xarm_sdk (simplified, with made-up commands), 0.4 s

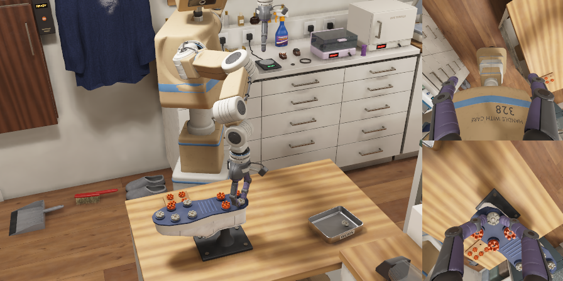R 245 -686 985, 1 0 -100, -39 -92 0, 21, tips 0 -18 146, 0 19 146. L 283 -27 1268, 0 0 -100, 0 -100 0, 126, tips 0 75 146, 0 -74 147. Base. Camera 361 -1873 1880, -14 86 -50, 99 14 -4
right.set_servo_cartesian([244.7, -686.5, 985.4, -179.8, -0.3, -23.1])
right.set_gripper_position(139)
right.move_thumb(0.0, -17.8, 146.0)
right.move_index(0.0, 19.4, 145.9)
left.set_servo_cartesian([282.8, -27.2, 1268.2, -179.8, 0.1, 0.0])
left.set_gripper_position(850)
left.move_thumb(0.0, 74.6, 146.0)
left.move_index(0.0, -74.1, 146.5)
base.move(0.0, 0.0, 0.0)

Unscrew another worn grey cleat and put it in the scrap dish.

right.set_servo_cartesian([244.7, -687.6, 983.4, -179.8, -0.1, -5.1])
right.set_gripper_position(35)
right.move_thumb(0.0, -11.8, 144.0)
right.move_index(0.0, 11.1, 143.9)
left.set_servo_cartesian([282.7, -27.5, 1268.3, -179.9, 0.1, 0.0])
base.move(0.1, 0.0, 0.0)
